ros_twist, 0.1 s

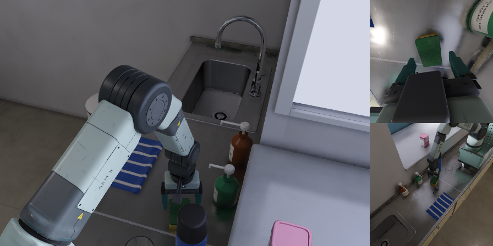R 470 -164 70, 0 0 -100, 35 -94 0, 86. Camera -155 -353 945, 73 22 -65, 30 -95 2

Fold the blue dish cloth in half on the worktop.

twist: {linear: {x: 0.109, y: 0.107, z: 0.044}, angular: {x: 0.04, y: -0.17, z: -0.16}}
gripper: {position: 0.046}
